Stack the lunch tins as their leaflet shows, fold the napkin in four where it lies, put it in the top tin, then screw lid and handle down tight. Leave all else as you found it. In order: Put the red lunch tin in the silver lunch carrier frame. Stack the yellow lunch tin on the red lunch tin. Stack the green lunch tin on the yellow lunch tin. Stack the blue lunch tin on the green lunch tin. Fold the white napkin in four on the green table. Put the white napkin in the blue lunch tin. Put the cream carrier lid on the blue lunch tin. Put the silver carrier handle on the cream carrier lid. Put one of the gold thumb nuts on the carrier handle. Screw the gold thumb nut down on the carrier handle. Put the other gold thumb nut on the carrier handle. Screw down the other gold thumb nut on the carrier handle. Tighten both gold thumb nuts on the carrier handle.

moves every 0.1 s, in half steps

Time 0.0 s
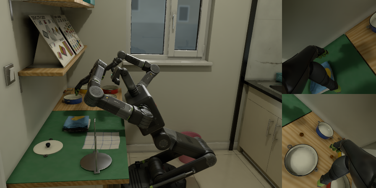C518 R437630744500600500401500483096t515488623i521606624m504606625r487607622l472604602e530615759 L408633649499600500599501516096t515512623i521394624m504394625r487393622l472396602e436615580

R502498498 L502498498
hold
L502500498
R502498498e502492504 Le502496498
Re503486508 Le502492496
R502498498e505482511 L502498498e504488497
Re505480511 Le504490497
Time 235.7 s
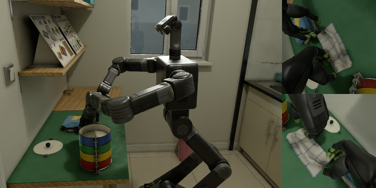C518 R432659581511599491412506452036t515521624i521571625m504572625r488572622l473574609e467585670 L433659544488588455529460413035t515478625i521428626m504428625r487427622l473426609e483594479

L504494500
hold
hold
R502496500500496500500t500496500i500505500m500504500r500504500l500504500 L502486498502498498500t500503500i500497500m500497500r500497500l500496500
R502492500500494500500t500490500i500510500m500509500r500510500l500508500 L506470499504494497500t500507500i500493500m500493500r500493500l500493500
R504486500502490502500t500488500i500512500m500511500r500512499l500511500 L510448499509490493500i500493500m500493500
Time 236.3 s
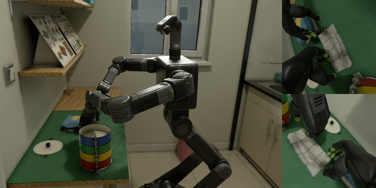C518 R432658581511599492413506450044t515518624i521576625m504576626r488577622l473578610e467585670 L434656544490589456530461413041t515481625i521425626m504425625r487424622l473422609e483593479

R506480501502484502500 L516430502511486489500l500496500
R506478499502480502500t500496500r500504500l500504500 L525416497513484490500
R504480498502478504500 L535412494515484490500
R506484497502478504500 L544412489517486494500e525466457
R506488497502476504500 L554416486516488498500
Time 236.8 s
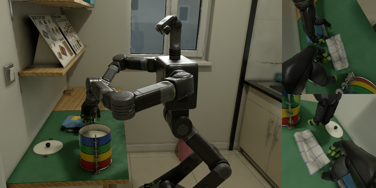C518 R433654581510599495423504436060t515509624i521584625m504584625r488585622l473587610e467581671 L441637544502594467538469413050t515485625i521421626m504420625r487421622l473418609e487586471

R506490497500476504500 L559418479516490500500
R506492497499478506500 L560420473516492502500
R506494497499478506500 L558430467516490502500
R506496499500478504500 L559440463516490504500
R504496497500478504500 L563448449516488504500
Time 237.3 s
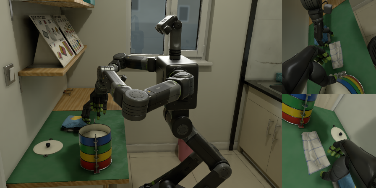C518 R434652580506600497437501422060t515509624i521584625m504584625r488585622l473587610e468579672 L456618537502598481546483413050t515485625i521421626m504420625r487421622l473418609e500580457

R505496495500478504500e495486493 L566454437514486504500
R503498494502476504500 L565468429512486501500e606488436
R501500494502476504500 L563478425512486501500
R501500494500478504500 L562482423510484501500
R503504492500478502500 L562486421510484501500
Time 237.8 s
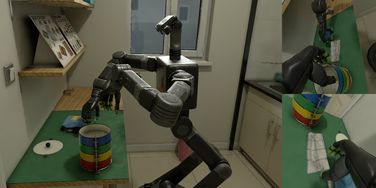C518 R434653579503600498455500411060t515509624i521584625m504584625r488585622l473587610e466576670 L472610519500600493558494419050t515485625i521421626m504420625r487421622l473418609e529578441

R501502492502478502500 L560488421508482501500
R501504492502476504500 L560492419508480501500
R501504494500476504500 L556498420506480501500
R501504494500478502500 L552500422504480500500
R501506494502478502500 L550504419502478500500
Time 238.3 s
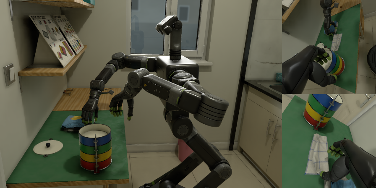C518 R434654577501600499474500403060t515509624i521584625m504584625r488585622l473587610e465578668 L486609498499600499571500430050t515485625i521421626m504420625r487421622l473418609e566574439

R499506492500476502500 L550510421502478500500e621488533
R499508492500476500500 L552512420502476500500
R497508492500478500500 L552510418500474500500
R497508492500478502500 L552510416500474500500
R497510492500478502500 L552512418500474500500e581502550
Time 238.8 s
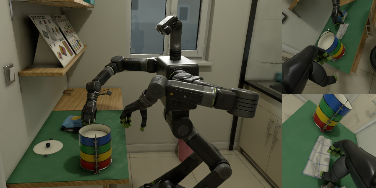C518 R433656574500600500494500400060t515509624i521584625m504584625r488585622l473587610e464583664 L500612477498600501585502447050t515485625i521421626m504420625r487421622l473418609e595571450

R497510492500478500500 L547512425500476498500
R497508494500480500500 L540510434500480498500
R498508496500486500500 L528508453498484498500
R498504500500492500500 L517504472498490500500
L508502487
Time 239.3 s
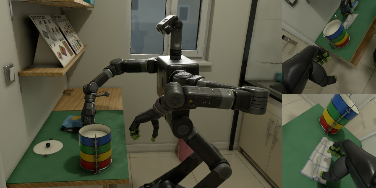C518 R433658572500600500509500400060t515509624i521584625m504584625r488585622l473587610e463587661 L509615462498600501592502461050t515485625i521421626m504420625r487421622l473418609e607572458

L502500496500498500500
L498498502
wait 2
L500498502
hold
R496500502
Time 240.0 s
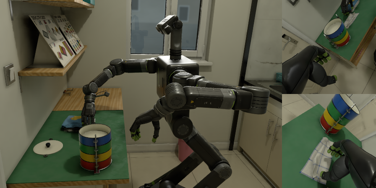C518 R433658572500600500510500400060t515509624i521584625m504584625r488585622l473587610e463587661 L509615461498600501592502462050t515485625i521421626m504420625r487421622l473418609e607572459

hold
hold
R500500502
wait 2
Ri500501500
Rt500495501i499506501m500488496r500493499l500499500
Rt500487501i497514501m501470480r500472488l502482499
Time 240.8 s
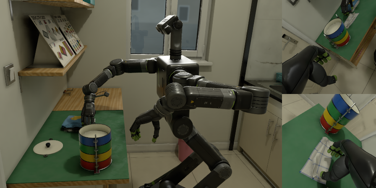C518 R433659572500600500509500400061t515508625i521587626m504581625r488584622l473586610e463588661 L509615461498600501592502462050t515485625i521421626m504420625r487421622l473418609e607572459

Rt500482499i495517499m502464462r502457465l505461486
Rt500485498i495513497m502475460r503466451l506455462
Rt500491498r502485460l503474454
Ri499503499m500497490l501493470
Rm500499494l500502487
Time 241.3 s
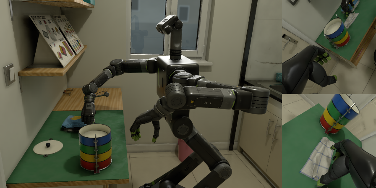C518 R433659572500600500509500400071t515488623i515604624m506544579r490540568l478538564e463588661 L509615461498600501592502462050t515485625i521421626m504420625r487421622l473418609e607572459

Rm500500495r500500498
R500500504t500505501i500494501l501501497
R499500506500504502500t500511501i500488501
R501502510501514506500t500512501i500488501l500500499
R500504514503522510500t500513500i500488500
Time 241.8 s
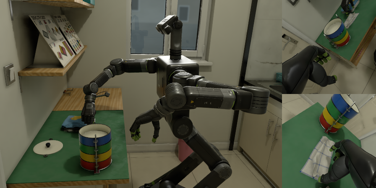C518 R433659573498600500505501400056t515498624i515594625m506544574r490540566l479539560e463587662 L509615461498600501592502462050t515485625i521421626m504420625r487421622l473418609e607572459

R502508518503528512500t500512500i500487500e504466519
R504508521503530512500t500513500i500488500
R505510525502532514500t500513500i500488500
R503510523502534514500t500511500i500488500
R506512521502534514500t500509500i500488500
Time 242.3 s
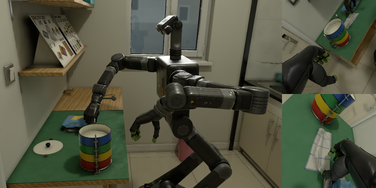C518 R433661578488599505481502402030t515515624i515576625m506544574r490540566l478539560e465580667 L509615461498600501592502462050t515485625i521421626m504420625r487421622l473418609e607572458

R504512521502534514500t500509500i500495500
R502514520502534514500t500508500i500496500
R500516518502534514500t501506499i501491498m500500499r500501499l501500499e511542509
R501520512504532515500t500500499i500498500m500500501r500501500l501500500
R499522508505526513500t500503499i500497499m500500501
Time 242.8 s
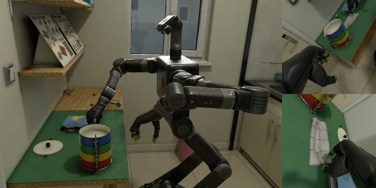C518 R434665583478597512453500412012t515527624i516564625m506543574r490540566l479539559e468589670 L509615461498600501592502462050t515485625i521421626m504420625r487421622l473418609e607572459

R497526506503518508500t501514497i501489497m500500498r500500498l500500498
R498528504503510504500t500499500i499500500m500500499r500499500l500499500
R498524504t501506499i501494499m500500498r500500499l500500499
R498516504t499493502i499508502m500500501r500500501l500500501
R498508504
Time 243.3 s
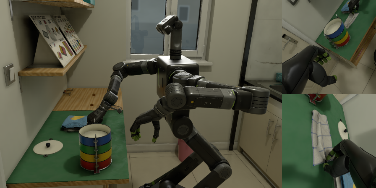C518 R434671584475595518443500418004t516533623i516559624m506543573r490540565l479539559e468596668 L509615461498600501592502462050t515485625i521421626m504420625r487421622l473418609e607572459

R500504502
Rm500500501
hold
hold
R498496500t500506500i500496500
R496494498
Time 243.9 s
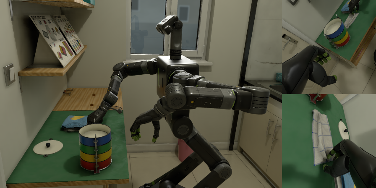C518 R434671584475595518443500418009t515530624i515564625m506543574r490540566l479539559e468596668 L509615461498600501592502462050t515485625i521421626m504420625r487421622l473418609e607572459

Ri500496500
Rt500504500i500496500
Rt500504500i500496500
Rt500504500i501495500
Rt500504500i501495500
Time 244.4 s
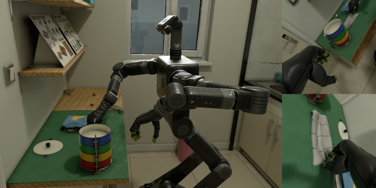C518 R433671583475595518443500418000t515536624i516558625m506543574r490540566l479539559e468596668 L509615461498600501592502462050t515485625i521421626m504420625r487421622l473418609e607572459

R500498502t500504500i501495500
R500494502t500504500i500495500
R500490502t500505500i500495500
R504486502t500505500i501495499
R506484503t500507499i501493498
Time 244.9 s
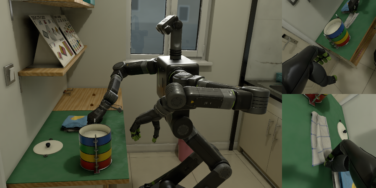C518 R434669583475595518443500418000t515539626i517553626m506543574r490540566l479539560e468595668 L509615461498600501592502462050t515485625i521421626m504420625r487421622l473418609e607572459

R504490502500502500500t500505499i500497499
R500496502t501509496i501492497m500500499r500500499l500500499
Rt501515495i502486495m500500497r500500497l500500497
Rt502519493i503483493l501500497
Rt502520493i503484493m500500497r500500497
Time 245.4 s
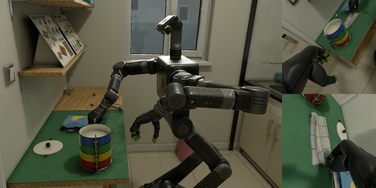C518 R434668584475595518442500418000t515540625i517551626m506544572r490540563l479539557e468594669 L509615461498600501592502462050t515485625i521421626m504420625r487421622l473418609e607572459

Rm500500497r500500497l501501498
Rm500500497l501500498
Rm500500497r500500497l500500498
Rm500500497r500500497l500500498
R502500500m500500497l500500498
R504500500m500500497r500501498l500501498
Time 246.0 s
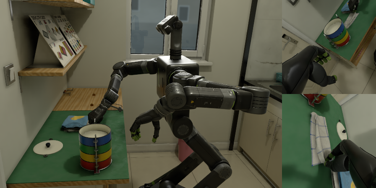C518 R435668584475595518442500418000t514540625i517552626m506544566r491540559l479540553e468594669 L509615461498600501592502462050t515485625i521421626m504420625r487421622l473418609e607572459

R510500501m500500497
R512500501m500501498l500501499
R514500502m500501498r499501499l500501499
R514500502m500501499
R514502504r499501499l500501499e500498502
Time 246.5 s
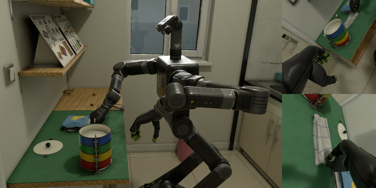C518 R437668583475595518442500418000t514540625i517552626m506545563r490541557l478541552e468595669 L509615461498600501592502462050t515485625i521421626m504420625r487421622l473418609e607572459

R514502504r500501499
R514504502r500502499
R512506499
R504510500
R496512502
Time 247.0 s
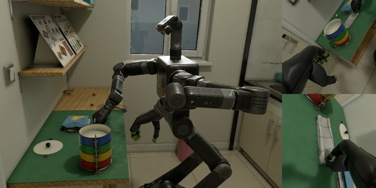C518 R441670583475595518442500418000t514540625i517552626m506545563r490543556l478542551e468596669 L509615461498600501592502462050t515485625i521421626m504420625r487421622l473418609e607572459

R492510501
R492506501
R494504501
R496502502
hold
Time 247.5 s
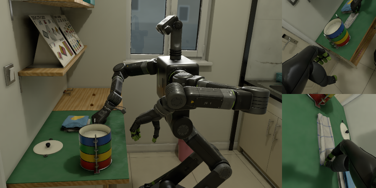C518 R440671583475595518442500418000t514540625i517552626m506545563r490543556l478542551e468597669 L509615461498600501592502462050t515485625i521421626m504420625r487421622l473418609e607572459

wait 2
Rt502514495i502488495m500500502r500499501l500499501
Rt501501498i500500499m500499506r500498504l501498504
Rt500490499i498511500m500497508r500499506l501498507
Rt500488500i498513500m500499509r500498508l500499504
Rt500488500i498513500m500500503
Rt500495500i499506500m500500502l500500502
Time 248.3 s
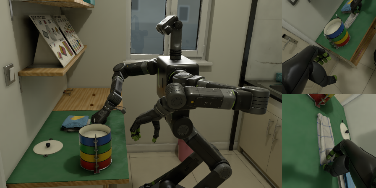C518 R440671583475595518442500418007t515531625i515562625m507543573r490540564l478540557e468597669 L509615461498600501592502462050t515485625i521421626m504420625r487421622l473418609e607572459

Rm500500502r500500502
hold
R498498502i500499500l500500501
R496494502
R496488502
R498480500
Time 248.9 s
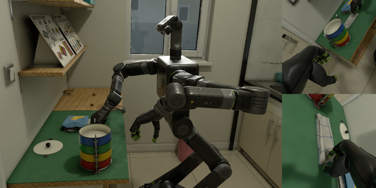C518 R439670583475595518442500418012t515528624i515565625m507543575r490540566l478540559e468596669 L509615461498600501592502462050t515485625i521421626m504420625r487421622l473418609e607572459

R496470498l501499501
R493460493
R490454485500490500500
R489454478500480500500e489458495
R490468483498482500500
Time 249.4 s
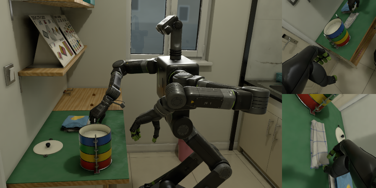C518 R438660580473595516448500415012t515528624i515565625m507543575r490540567l479539560e467590668 L509615461498600501592502462050t515485625i521421626m504420625r487421622l473418609e607572459

R495486493
hold
R500498504500500500500
hold
Ri500501500
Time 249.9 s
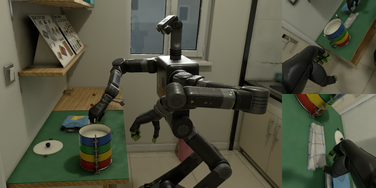C518 R437659579473595515451500413012t515528624i515565625m507543575r490540567l479539560e466588668 L509615461498600501592502462050t515485625i521421626m504420625r487421622l473418609e607572459

Rt500493502i500510502m499501508r500500502
Rt500480502i499523502m498507527r500499517l501497508
Rt500468500i502529500m497533545r498519546l499506533
R498500502t501468497i503526497m497557539r496554551l495535547
Ri506518497m498554521r497559534l490562533
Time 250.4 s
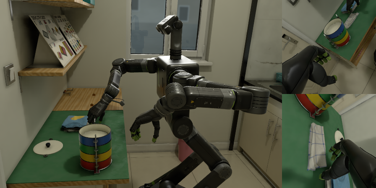C518 R437659579473595515451500413073t515497626i516596626m503574621r488559614l478545595e466588668 L509615461498600501592502462050t515485625i521421626m504420625r487421622l473418609e607572459

Rm501527504r500542509l493554510
Rt500497499i503504499m501511499r501521499l498531494
Rr501511498l501512494
R498500500500498500500t500504501i500493501m501496500r500498499l501494502
R498500496498494498500t500509501i500487501m500488500r500490499l501490505
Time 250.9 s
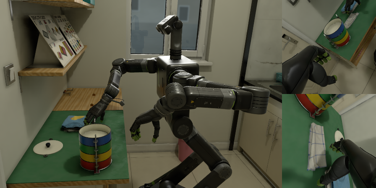C518 R437659579473595515451500413096t515488623i521605624m504605625r488606622l472601604e466588668 L509615461498600501592502462050t515485625i521421626m504420625r487421622l473418609e607572459

R497502490499488494500t500514501i500486501m500487500r500489500l500489504
R494504481497480490500t500513500i500488500m500488500r500489500
R491506475498474486500t499512500i500496500m500490500r500488500l500496500
R491506471496470483500t499506500i500496500m500495500r500495500
R492506467494468483500t500501500i501500500m501500500r500496500
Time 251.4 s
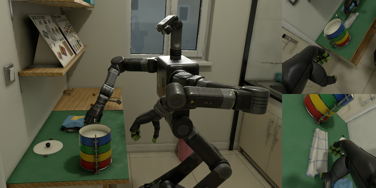C518 R436660573480598509469502405064t515507624i521587626m504585625r488586622l473586609e464584664 L509615461498600501592502462050t515485625i521421626m504420625r487421622l473418609e607572459

R492508467494468483500t500504500i500497500m500499500r500498500
R488510468494468483500t500501500i500499500r500499500
R486514466496468483500t500502500m500499500r500499500
R488520464496468483500t500507500i500496500m500498500e487532456
R492526469498470484500t500501500i500501500m500500501
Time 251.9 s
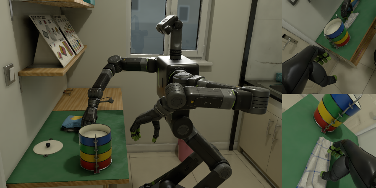C518 R434664564493600501497501400059t515511624i521585626m504585625r488584622l473586609e459583653 L509615461498600501592502462050t515485625i521421626m504420625r487421622l473418609e607572459

R495526477497476488500t500505500i500497500m500498500
R498520486499484492500t500497500i500499500m500499500
R501512492498490496500i500499500
Rt500497500
R500500500
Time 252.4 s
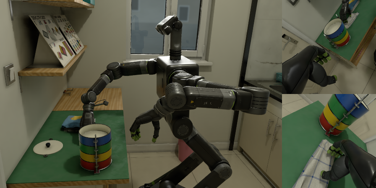C518 R433668560500600499510499401058t515511624i521583626m504583625r488584622l473586609e459591648 L509615461498600501592502462050t515485625i521421626m504420625r487421622l473418609e607572459

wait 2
R500502502
R503504504
R507504505
R509504505
R507504505
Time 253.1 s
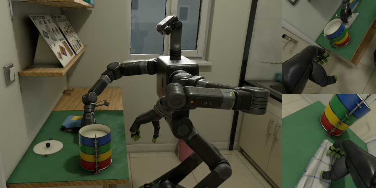C518 R435669560500600499510499401058t515511624i521583626m504583625r488584622l473586609e459592649 L509615461498600501592502462050t515485625i521421626m504420625r487421622l473418609e607572459

R503506504
R500506502
R498506502
R500506502
R500506502
